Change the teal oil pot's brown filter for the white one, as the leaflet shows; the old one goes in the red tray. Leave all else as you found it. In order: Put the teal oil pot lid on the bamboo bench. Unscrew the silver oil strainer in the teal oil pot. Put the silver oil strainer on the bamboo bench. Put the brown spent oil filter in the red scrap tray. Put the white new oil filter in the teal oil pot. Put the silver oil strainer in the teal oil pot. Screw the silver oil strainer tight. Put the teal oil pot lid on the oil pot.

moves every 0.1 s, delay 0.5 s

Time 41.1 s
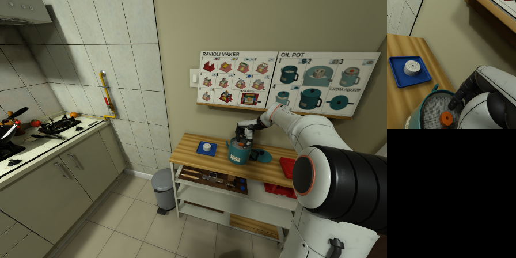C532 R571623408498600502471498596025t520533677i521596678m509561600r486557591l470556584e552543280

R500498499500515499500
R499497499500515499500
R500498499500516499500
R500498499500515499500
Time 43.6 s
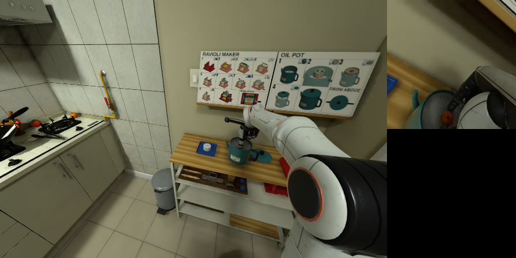C532 R570624409500600502540498592015t521540677i522591678m509562605r486557594l469555585e546541274

Rt501511497i502488498m500500496r500500496l501501497
R501502499500499499500t501516495i502483496m500499495l501501496
R501502499500496499500t502516496i502485496m500500495r500500496l502501496
R500502499501492500500m500500495r500500496l501501496
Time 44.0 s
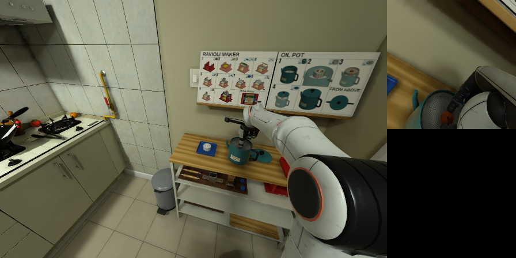C532 R570624409500600503540498592011t521543677i522589678m509562605r486557594l469555585e546541274

R501501499501489500500m500500496r500500496
R501502499500487500500t500515496m500500496r500501496l500500497
R501501499500486500500m500500496r499501496l500501497
R501501499500485501500
R501501499500485501500m500500496r499501496l500501497
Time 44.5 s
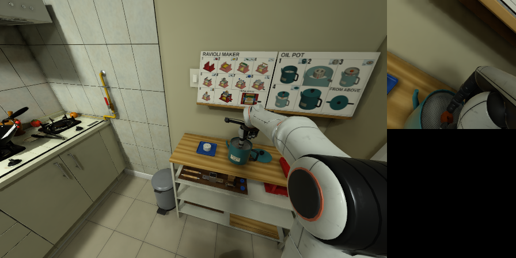C532 R571624409501600502536497593009t522544677i522587678m509562600r486557589l470556580e546541274

R501501499501486500500m500500496l500501497
R500501499501488500500
R501499499500492501500t498515496m499501497r500502498l500501498
R501495499
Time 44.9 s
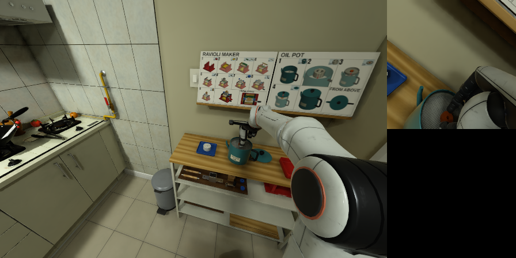C532 R571624408500600503517497599009t523545677i522587678m510562595r486558584l470557576e548541274

R500492500
R500490499m500501500r500502499
R500492499
R500495499
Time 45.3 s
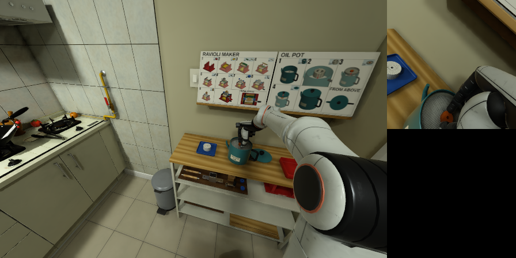C532 R571624408500600503497497600009t523545677i522587678m510562591r486558581l469559573e549542276

hold
hold
R500490499t501513496i502487496
R499482499
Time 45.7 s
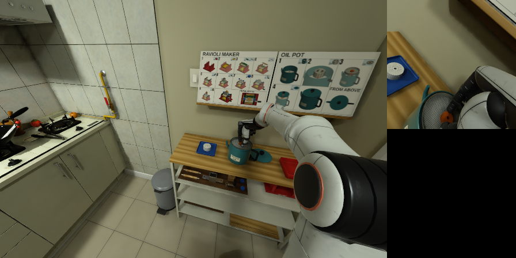C532 R571621408499600503496497600009t521545677i522587678m509563589r486560580l469559572e549541275

R494481499t502512497i502488497
R487486499500501500500
R475490500t501511497i501489497
R464491501500501500500
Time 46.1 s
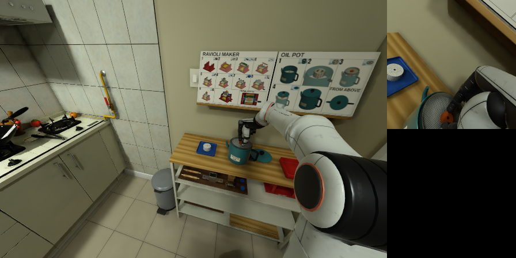C532 R570620408499600503496497600009t520545677i522587678m509564589r486561579l469559572e549541275

R455495501500502500500
R450499501
R448504502500501500500t500510497i502489497
R450507502500502500500
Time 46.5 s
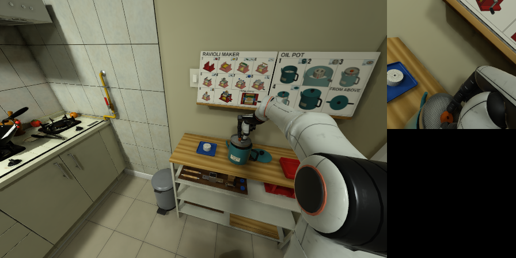C532 R566613408499600503497497600010t521545677i522588678m509564589r486561579l469559572e547541273

R451512503
R453516503501502501500
R454521504501502501500
R455523505500502501500
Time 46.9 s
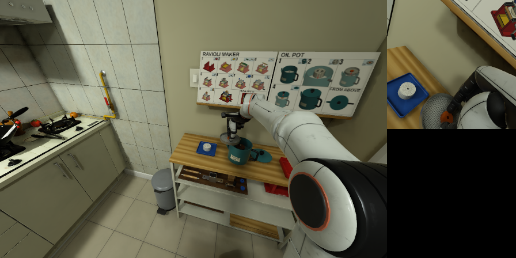C532 R546612409499600503499497600010t521545677i522588678m509564589r486561579l469559572e543540272

R455524506
R456525506501502500500
R456525505501502500500
R457525505
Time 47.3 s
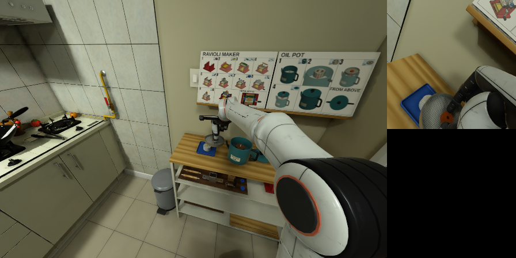C532 R527618411500600503502497600010t521545676i522588678m509564589r486561579l469559572e540541273

R458525505501501501500
R461524504501502501500
R468522503
R477521502
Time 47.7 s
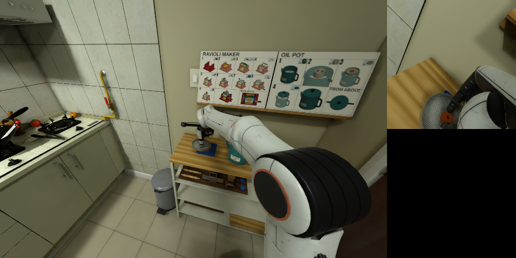C532 R505630414500600503506497600010t521545676i522588678m509564589r486561579l469559572e533544282

R488517501500501501500
R496513500t501507499i501492498
R500506499501500500500t500502499i500497499
Rt500499500i500501500
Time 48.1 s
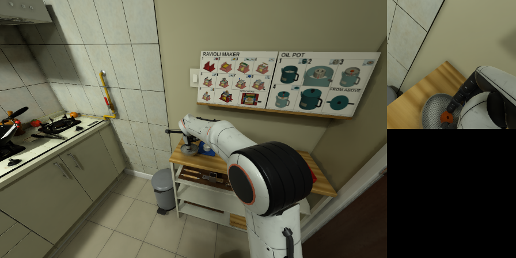C532 R488640416500600503508497600010t521545676i522588678m509564589r486561579l469559572e527547288

Ri500502500
Rt500499500i500502500
Rt500498500i500502500
Rt500494500i499506500m500499502r500499502l500499502
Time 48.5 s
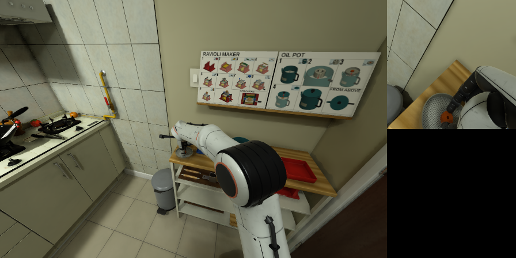C532 R481649417500600502509498600010t521544677i522587678m509564589r486561579l469559572e524550293

Rt500492500m500501505
Rt500492500m500500507r500497508l501497507
Rt501494500m500496508r500498505l501499504
Rm500498509r500498509l501498508
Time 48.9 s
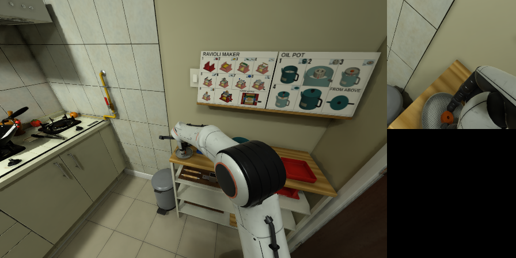C532 R481649417500600503509497600013t521543677i522590678m509564589r486561579l469559572e523550293

Rr500499507
Rm499502505r500499506l501499506
Rt500500501m499500503
Rm500500503r500500501
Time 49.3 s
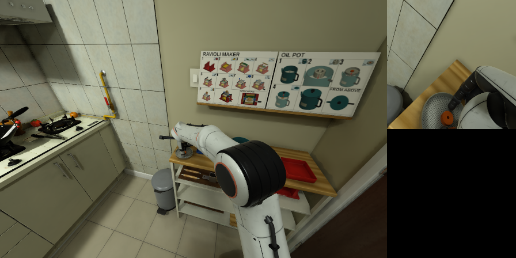C532 R481649417500600503509497600023t521535676i521596678m509563596r486558586l469557578e524550293

R501497499m500500502
R503490499t500501500
R507480499t500499500i500502500
R519476497500501500500t500494500i500508500
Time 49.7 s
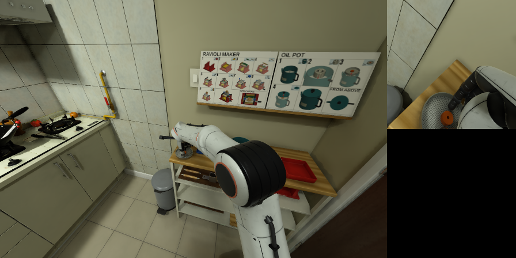C532 R481649417500600503509497600024t521534676i521596678m509562603r486557593l470555584e524550293

R530479495t500492500i500509500
R540481495500501500500
R546480495500502500500
R549479494
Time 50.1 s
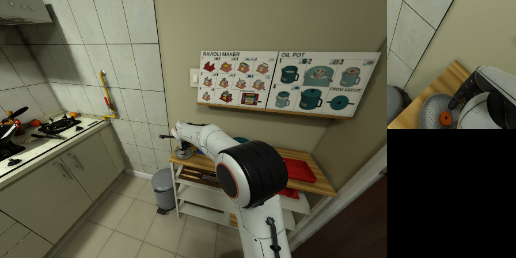C532 R483645417500600503509497600023t521535677i522597678m509562605r486557593l470556585e525549291

R547479494500501500500
R546478494500502500500
R547477494
R546478494499501499500
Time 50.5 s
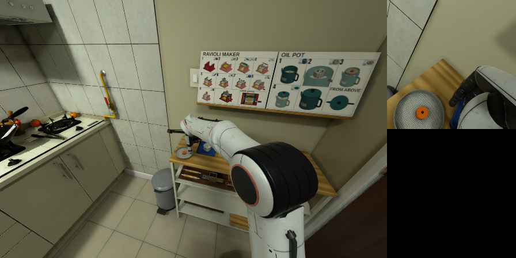C532 R496638416500600503511497599035t521527677i522605679m509562605r486557593l470556585e529546287

R546479494499502499500
R547479494
R550480495500502500500
R550484495500502500500
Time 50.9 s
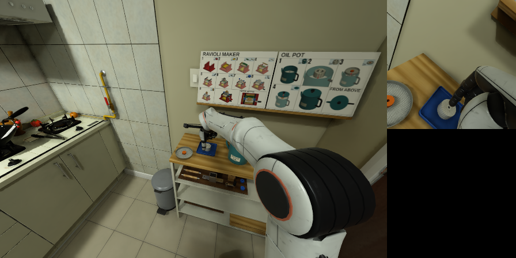C532 R519627413499600504513496599036t521527677i522606679m509562605r486557593l470556585e538542277

R550489495500502499500
R550495494
R548501494
R541505495500502500500
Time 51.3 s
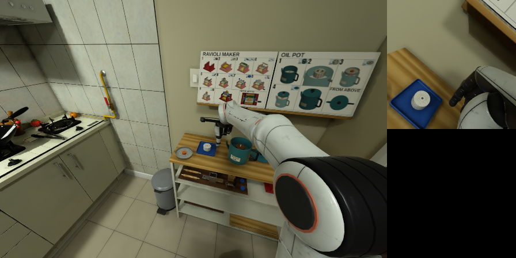C532 R540618411499600503515497599036t521527677i522606679m509562605r486557593l470556585e542540273

R532507496
R516504498
R505501499
hold
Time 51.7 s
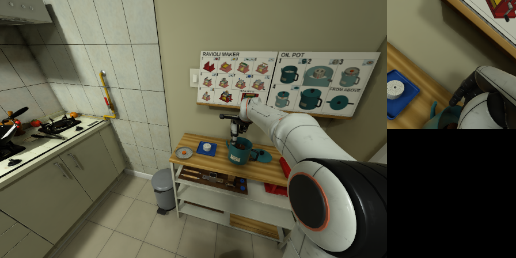C532 R562616409499600503517497599036t521527677i522606679m509562605r486557593l470556585e545540272

hold
R499509499
R499518498500500499500
R500521498
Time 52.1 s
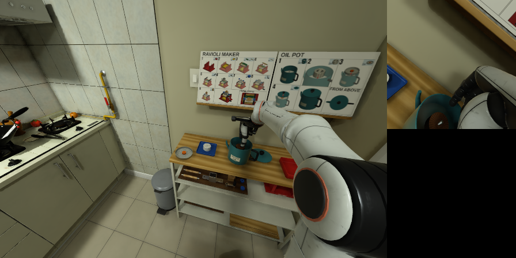C532 R570618409499600503518497598036t521527677i522606679m509562605r486557593l470556585e547541273

R500517499
R500515499
R500512499500500500500
R500507498
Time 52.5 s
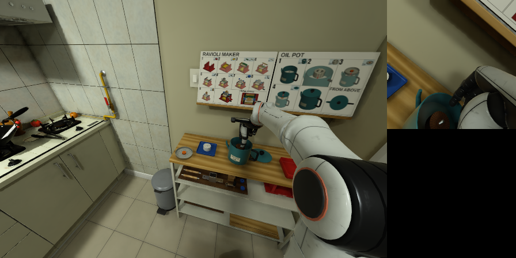C532 R570621408500600503519497598036t521527677i522606679m509562605r486557593l470556585e547541273

hold
R500500498t500505500i500496500
Rt500507500i500494500
Ri500494500
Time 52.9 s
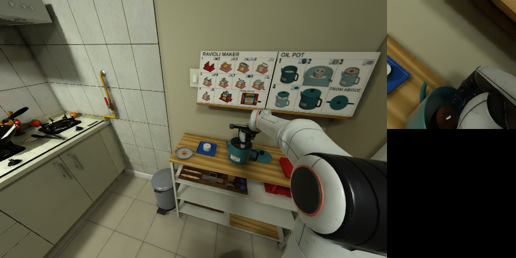C532 R570629408500600503518497598034t521528677i522606679m509562605r486557593l470556585e547541274

Rt500502499i500498499
Rt500507498i500492498m500500499r500500499l500500499
Rt501514497i501486497m500499495r500500496l501500496
R500497500t501518496i502483496
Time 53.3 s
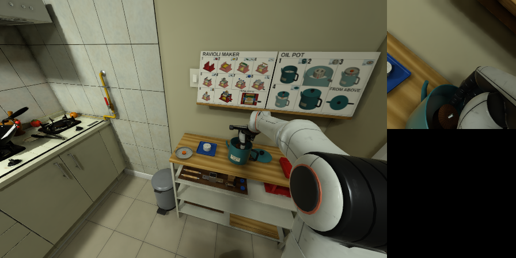C532 R570630408500600502518498598030t522532677i522603679m509562605r486557593l470556585e547541275

R500490500m500500495r500500496l501501496
R500482500i502484497m500500495r500500496l501501496
R500473499r500500496
R500469499m500500496r499501496l500501497
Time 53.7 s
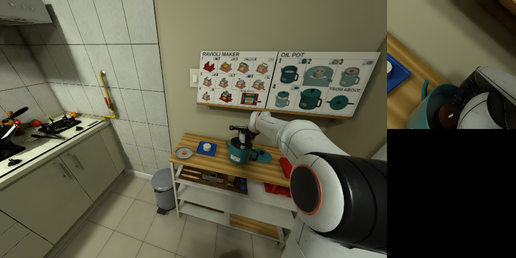C532 R570630408500600503518497598028t522533677i521601678m509562604r486557592l470556583e547541275

R500471499m500500496r499501496l500501497
R500477500
R500487499m500500496r500501496l500501497
R500495499
